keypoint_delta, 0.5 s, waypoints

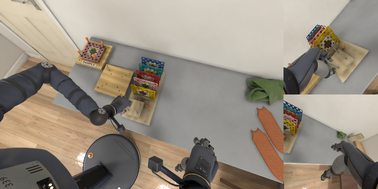R 135 486 -36, 0 100 0, 67 0 74, 96, tips 15 -12 123, 21 106 124, 4 106 125, -13 107 122, -28 104 102. L -116 703 184, 4 100 6, -62 8 -78, 12, tips 15 -28 124, 15 -66 125, 7 -44 74, -10 -40 66, -21 -39 60. Base. Camera 794, -5 93 35, 100 5 0

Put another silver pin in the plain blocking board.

R500500500500501500500500500 L499504501505500504497501495t500495500i500504500m500500500r500500500l500500499 B500500500
